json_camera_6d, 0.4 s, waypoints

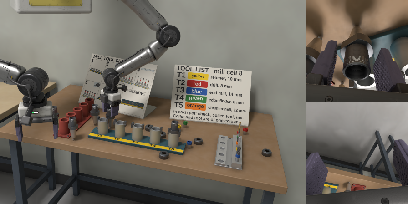R -362 101 1007, -6 93 37, -96 5 -27, 94. L -206 45 1549, -6 92 37, 69 31 -65, 53. Base. Camera 736, 6 -92 -38
{"right": {"position": [-0.362, 0.101, 1.007], "rotation": [0.267, 0.375, -0.888, -0.962, 0.051, -0.268], "gripper": 0.094}, "left": {"position": [-0.206, 0.045, 1.549], "rotation": [0.716, -0.219, 0.663, 0.695, 0.311, -0.648], "gripper": 0.053}, "base": [0.000, 0.000, 0.000]}

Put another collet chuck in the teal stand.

{"right": {"position": [-0.362, 0.101, 1.007], "rotation": [0.267, 0.375, -0.888, -0.962, 0.051, -0.268], "gripper": 0.094}, "left": {"position": [-0.206, 0.044, 1.549], "rotation": [0.716, -0.218, 0.663, 0.695, 0.311, -0.648], "gripper": 0.023}, "base": [0.000, 0.000, 0.000]}
